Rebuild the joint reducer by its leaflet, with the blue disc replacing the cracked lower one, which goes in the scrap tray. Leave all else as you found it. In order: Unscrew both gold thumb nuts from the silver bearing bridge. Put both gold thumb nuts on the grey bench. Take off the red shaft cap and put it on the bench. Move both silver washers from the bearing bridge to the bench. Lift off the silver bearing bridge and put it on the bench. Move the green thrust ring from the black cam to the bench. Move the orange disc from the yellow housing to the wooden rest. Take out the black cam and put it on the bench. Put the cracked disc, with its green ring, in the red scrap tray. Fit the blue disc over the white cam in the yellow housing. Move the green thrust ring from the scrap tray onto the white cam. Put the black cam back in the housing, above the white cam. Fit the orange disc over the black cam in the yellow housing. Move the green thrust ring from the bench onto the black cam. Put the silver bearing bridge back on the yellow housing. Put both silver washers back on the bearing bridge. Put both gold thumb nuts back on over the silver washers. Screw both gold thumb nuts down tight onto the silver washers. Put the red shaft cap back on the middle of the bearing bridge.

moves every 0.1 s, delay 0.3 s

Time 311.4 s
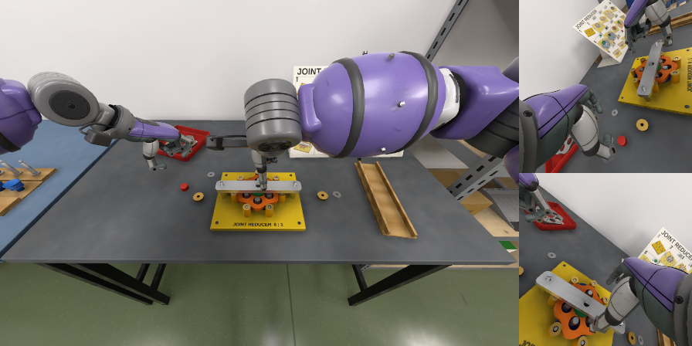C545 R508575326503600502501498600046t515504624i515587623m506544574r490540566e582522294 L447578335500600500440500420025t516481606i516424607m506457574r490460566e387518258 E500545

R555506506t501511489i501492495 L519523525500468500500t500501500i499500500
R555507505500500501500t500505495i500498499 L518522524501470500500t500499500i501504500m500500499r500500499
R555513504i500498500e540508460 L515522518501477500500t500496500i501506499m500500497r500500497
R550520504500499501500 L510519511501487500500t500498500i500501500m500500501r500500501e518508518
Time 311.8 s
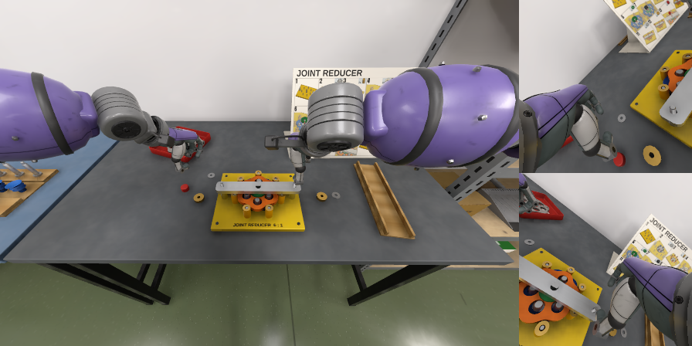C545 R529577329502600501500499600027t516516608i517574607m506544574r490540566e601525283 L455587345500600499478499402024t516480606i516426607m506457574r490460566e396517272 E500545

R545525503t500502499i500497499m500500498r500500499 L505516506m500500501r500500501
R538528502499500501500t500502500i500499500m501500500r500500501 L502509503m500500502r500500502
R530529502t500501500i500499500m501500500r499500500
R521525501500500500500t500499501i500501501m500500501r500500501 L500501500
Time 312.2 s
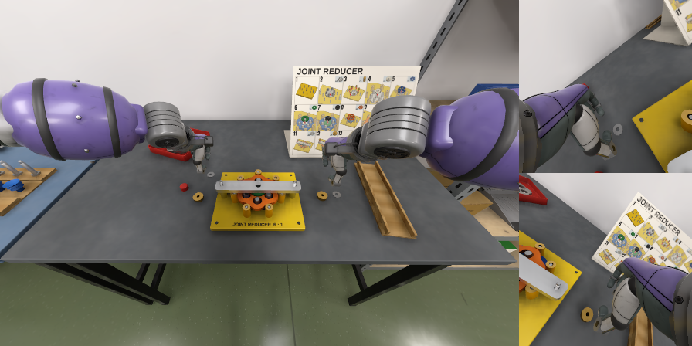C545 R551584331501600501499499600024t516519606i517572607m506544574r490540566e616528267 L459594351500600500501500400020t516478606i517429607m506457574r490460566e404520281 E500545

R511518500t500500501i500499500
R504511500t501502500i500501500
hold
Ri500501500
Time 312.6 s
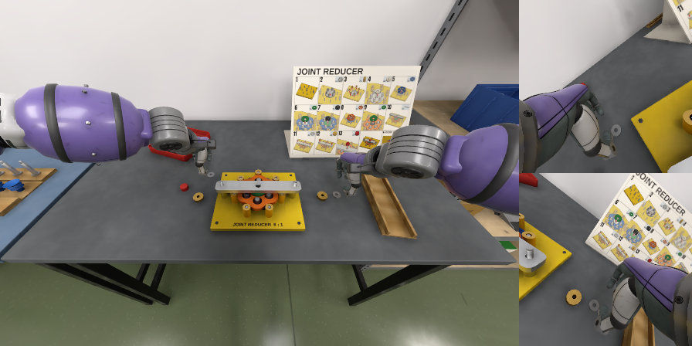C545 R560594331500600500499500600022t516520607i517571608m506544574r490540566e620532260 L459595351500600500501500400021t516478606i517428607m506457574r490460566e405520281 E500545

Rt500501500
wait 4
R499505500 L501507500
R499511500 L501513500
R499518500 L501519501500499500500
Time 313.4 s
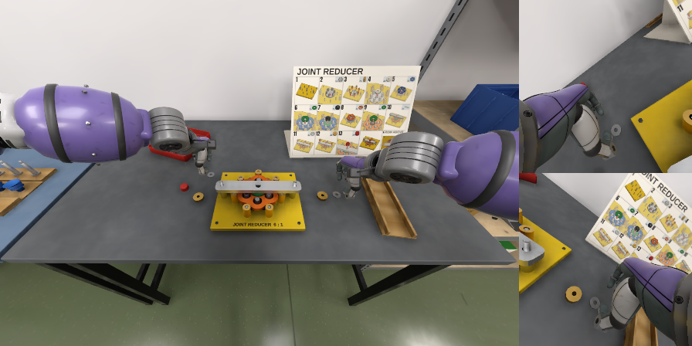C545 R561596331500600500499500600020t517522606i517572607m506544574r490540566e620533260 L459595351500600500501500400021t516478606i517428607m506457574r490460566e405520281 E500545

R499520499 L500520501
R499517499 L500517500
R500512500e499501502 L500511500
R500507500 L500506501
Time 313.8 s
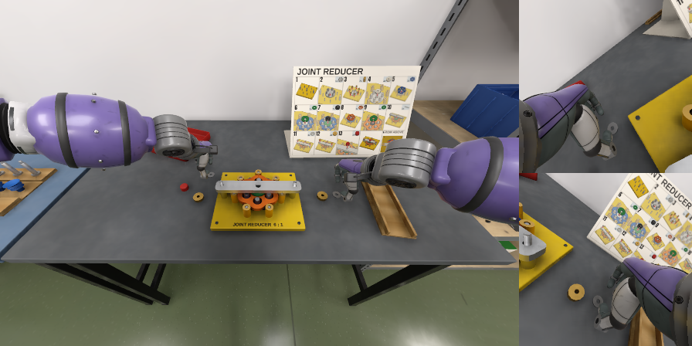C545 R560602331500600500499500600020t517522606i517572607m506544574r490540566e619535261 L460603351500600500501500400021t516478606i517428607m506457574r490460566e406525282 E500545

R500503500 L500504501
R500502500 L500503500
hold
Li500500501
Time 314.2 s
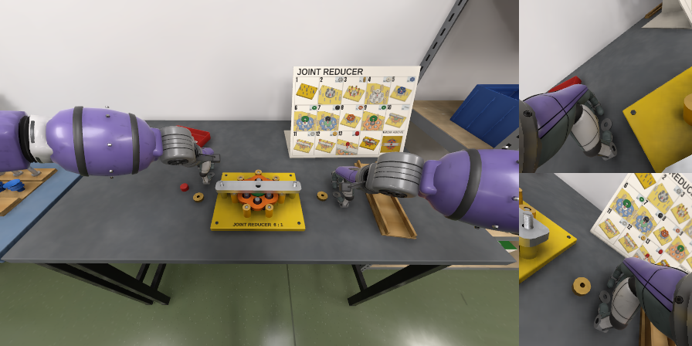C545 R560606331500600500499500600020t517522606i517572607m506544574r490540566e618536262 L460606351500600500501500400021t516478606i517428607m506457574r490460566e406527283 E500545

hold
Rt500502500i500498501 Lt500498500i500502501
Rt500505500i500496501 Lt501495500i501504500
Ri500495500 Li501505500
Ri500495500 Li501505500
Ri501495500 Lt500498500i500504501
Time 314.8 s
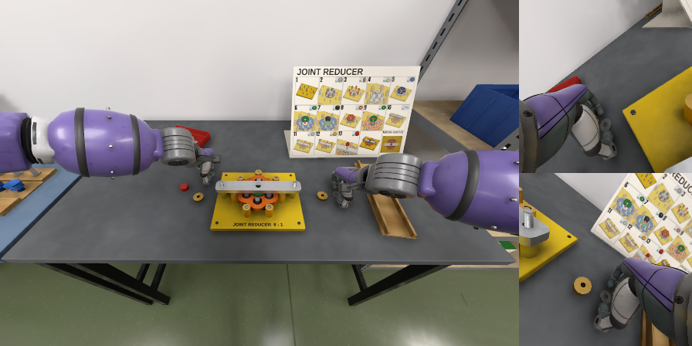C545 R560606331500600500499500600018t517524606i517570608m506544574r490540566e618536262 L460606352500600500502500400018t517476606i517430607m506457574r490460566e406527283 E500545

Rt500501500i500495500 Li500504501
Rt501502500i501495500 Lt500498500i500504501
Rt501503500i501495500 Lt500497500i500504500
Rt500504500i500495500 Lt500496500i500504500
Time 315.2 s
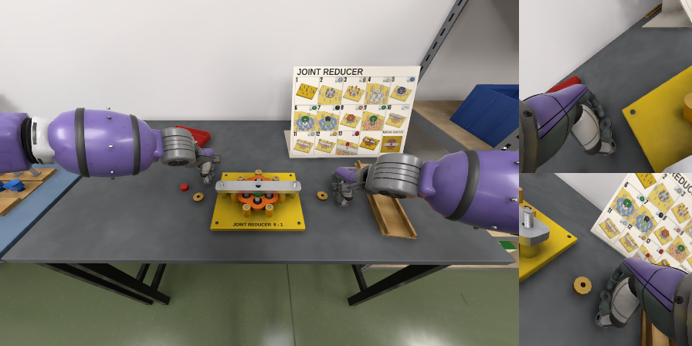C545 R560606331500600500499500600011t517528606i518564607m506544574r490540566e618536262 L460606351500600500501500400011t517472606i518436607m506457574r490460566e406527283 E500545

Rt500501499i500498499r500500499 Lt500499499i500501499
Rt500504498i500497498m500500497r500500497 Lt501497498i501504498m500500498r500500498
Ri501496497 Lt501496498m500500497r500500497
Rt500505498i501494498m500500497r500500497 Li501505498m500500497
